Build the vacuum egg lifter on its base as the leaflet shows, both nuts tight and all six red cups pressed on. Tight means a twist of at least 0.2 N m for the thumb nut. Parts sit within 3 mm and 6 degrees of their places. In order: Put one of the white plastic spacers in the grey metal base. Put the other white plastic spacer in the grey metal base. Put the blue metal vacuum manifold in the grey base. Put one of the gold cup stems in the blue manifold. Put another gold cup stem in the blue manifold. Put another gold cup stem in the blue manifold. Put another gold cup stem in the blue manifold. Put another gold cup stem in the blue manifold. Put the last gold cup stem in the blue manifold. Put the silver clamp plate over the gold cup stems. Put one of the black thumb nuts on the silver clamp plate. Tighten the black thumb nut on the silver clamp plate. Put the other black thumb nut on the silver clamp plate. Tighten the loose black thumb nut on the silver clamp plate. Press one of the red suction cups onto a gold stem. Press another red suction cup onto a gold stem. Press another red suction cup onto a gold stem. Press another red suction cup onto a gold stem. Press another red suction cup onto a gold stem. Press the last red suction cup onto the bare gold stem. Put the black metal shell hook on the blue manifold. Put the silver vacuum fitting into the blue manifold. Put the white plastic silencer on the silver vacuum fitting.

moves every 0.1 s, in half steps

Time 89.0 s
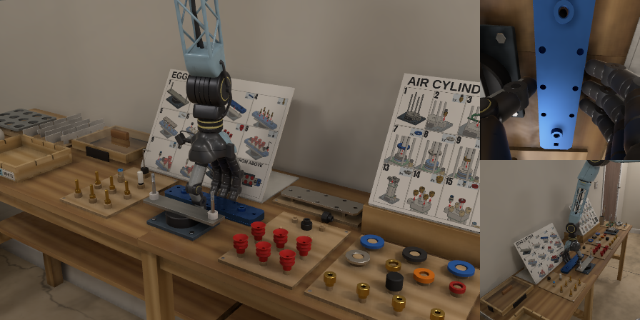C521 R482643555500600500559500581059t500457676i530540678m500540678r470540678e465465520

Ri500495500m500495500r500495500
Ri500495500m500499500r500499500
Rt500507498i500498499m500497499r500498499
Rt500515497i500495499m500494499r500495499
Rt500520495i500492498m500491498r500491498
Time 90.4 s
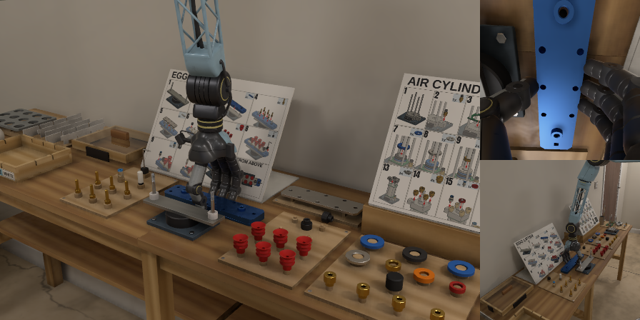C521 R482643555500600500559500581055t500459676i530537678m500537678r470538678e465465520

R501476499
R501470499
R500462497
R499458499
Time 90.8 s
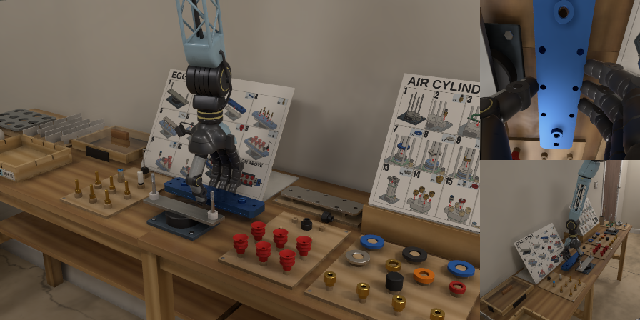C521 R482637554500600500559500581055t500459676i530537678m500537678r470538678e465460520

R496454496
R496450496
R497446494
R497442494
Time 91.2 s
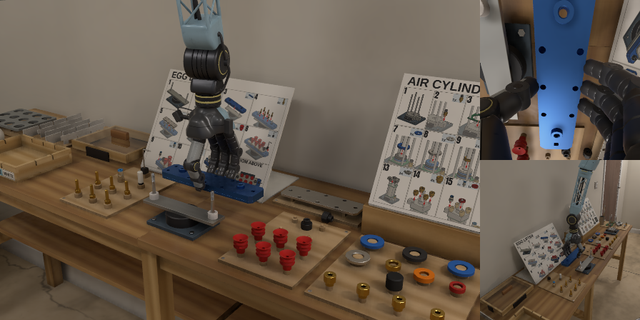C521 R482627553501600500559499581055t500459676i530537678m500537678r470538678e464450519

R496440496
R493442493
R492444491
R489452485
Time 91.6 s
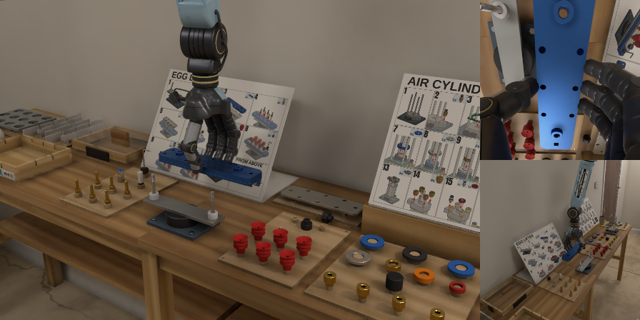C521 R480615552501600500559499581055t500459676i530537678m500537678r470538678e463438517

R484460480
R477476469
R473486465
R467494459
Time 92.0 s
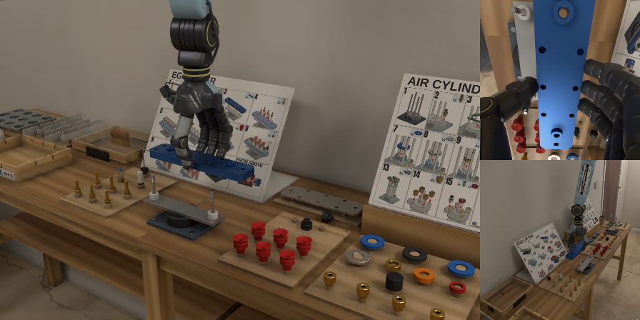C521 R475611545500600500559499581055t500459676i530537678m500537678r470538678e461431516

R467496459
R469498461
R474498467499500501500
R478500474
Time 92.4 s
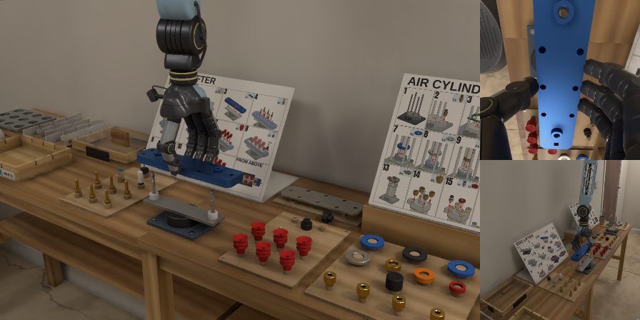C521 R469612537500600500559500581055t500459676i530537678m500537678r470537678e459429517

R482500475
R486504483
R491506487
R495506491
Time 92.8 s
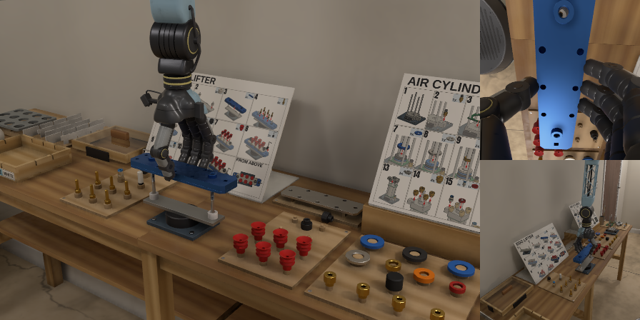C521 R467613534500600500559500581055t500459676i530537678m500537678r470537678e458430518

R497504494
R499500496
hold
hold
R500498500
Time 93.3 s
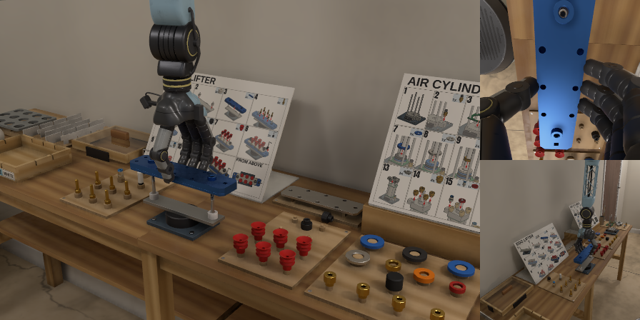C521 R466614533500600500559500581055t500459676i530537678m500537678r470538678e458431518

R500502500
R500504500
R500504500
R500502500
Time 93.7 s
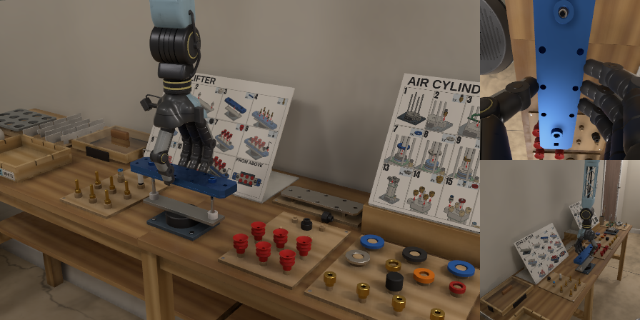C521 R466616534500600500559500581055t500459676i530537678m500537678r470538678e458432518

R499502499
R499500499
R499500499
R500502500
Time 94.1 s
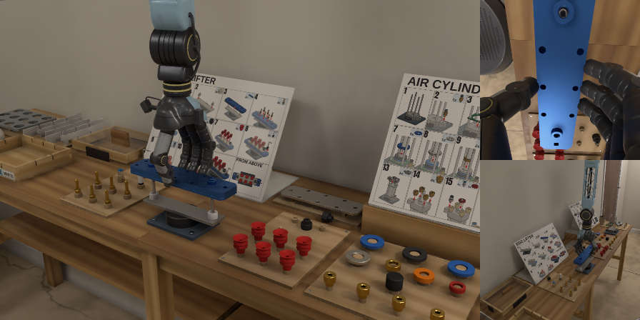C521 R466617533500600500559500581055t500459676i530537678m500537678r470538678e458433519

R500502500
R500504500
R500506500
R500506497
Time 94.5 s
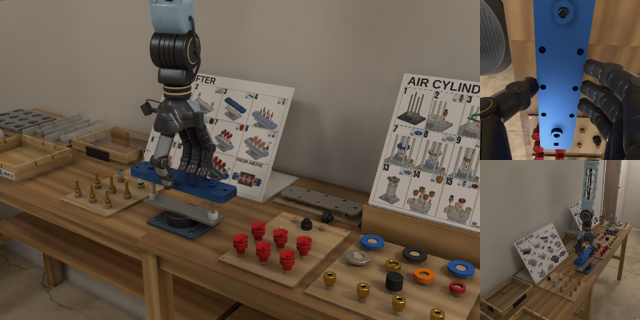C521 R466619533500600500559500581055t500459676i530537678m500537678r470537678e459435519

R499506499
R499506499
R500508500
R500508500
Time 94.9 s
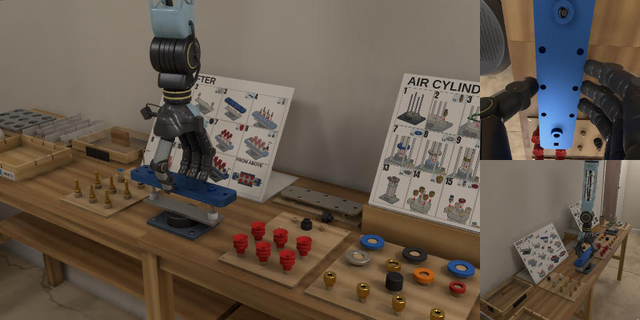C521 R466621533500600500559500581055t500459676i530537678m500537678r470538678e459437520

R500508500
R500508500
R500508500
R500506500
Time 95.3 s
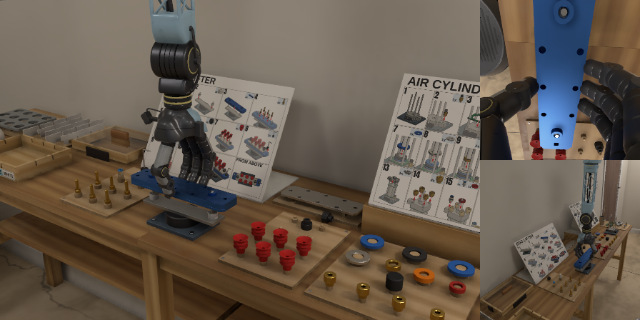C521 R466624533500600500559501581055t500459676i530537678m500537678r470538678e459440520

R500506500
R500506500
R500508500
R500508500
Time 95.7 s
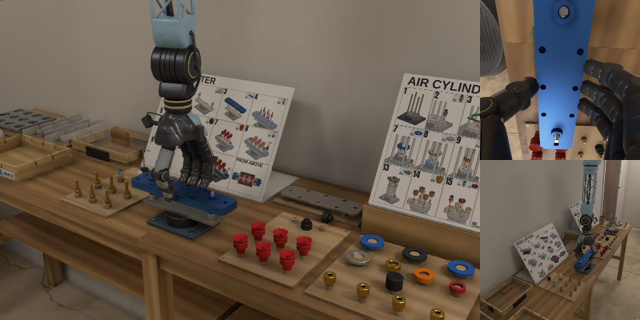C521 R466626534500600500559500581055t500459676i530537678m500537678r470538678e459442521

R499508499
R500506500
R500504500
R500502500
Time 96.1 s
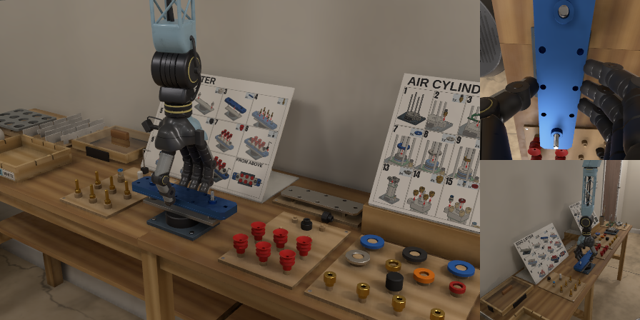C521 R466628534500600500559500581055t500459676i530537678m500537678r470538678e460444521

R499500499
R500500500
hold
R500498500
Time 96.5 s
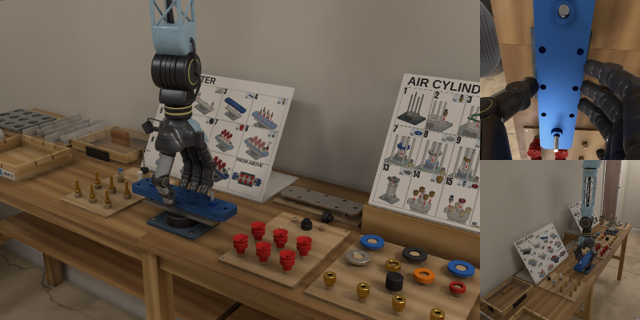C521 R466629534500600500559500581055t500459676i530537678m500537678r470537678e460445521

R499498499
hold
R499500499
hold
R500496500
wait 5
R499500499t500517496i500494499r500494499
Rt500513499i500497500m500493500r500497501
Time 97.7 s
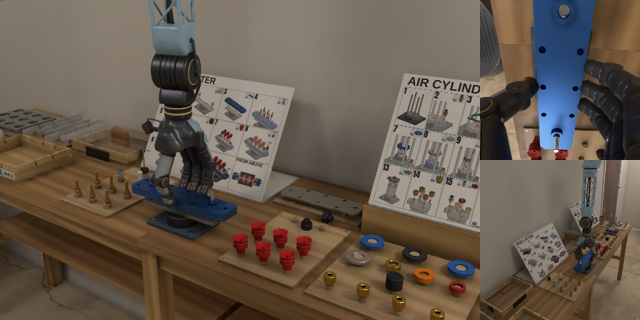C521 R466629533500600500559500581055t500460676i530537678m500537678r470538678e459445521

Rt500496505i500520504m500510504r500523504
Rt500471506i500550500m500532504r500549501
Rt500454501i500575483m500542500r500577481
Rt500455496i500563476m500540496r500561476
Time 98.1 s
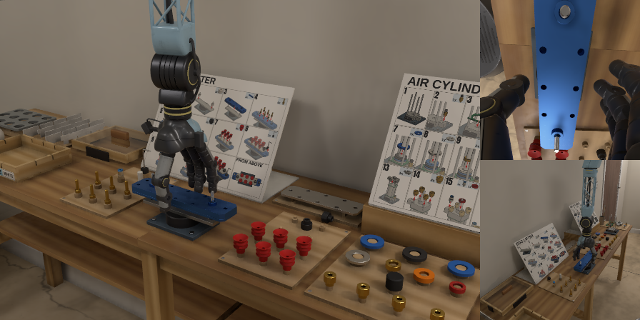C521 R466629533500600500559500581107t500436682i530587678m500567683r470589679e459445521

Ri500530485
Ri500515489m500511497r500514489
hold
hold
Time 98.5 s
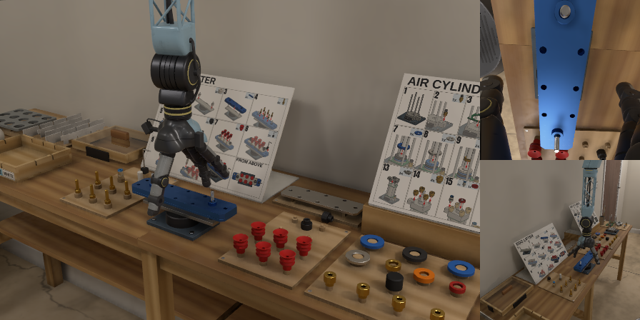C521 R466629533500600500559500581152t500409677i530623658m500590678r470624657e459445521

R500494500t500499499m500499500
R500484500t500505502i500499501m500491503r500497502
R497470500t500501500i500500499m500499500r500499500
R494454503t500503499m500498499r500501499
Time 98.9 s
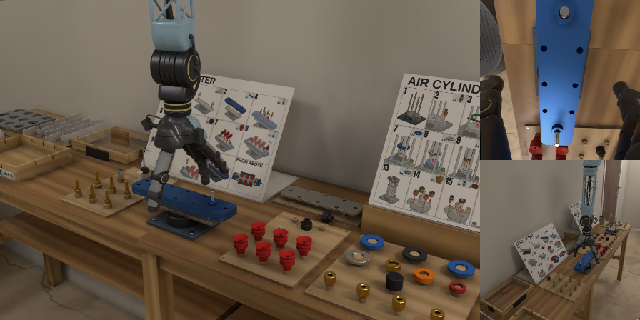C521 R466626533500600500559500581152t500410677i530623658m500586680r470622659e459442521

R494444505t500506499m500496499
R493440507t500508499m500492499
R485448511500502500500t500510499m500490499
R478458518500508500500t500509499m500490499
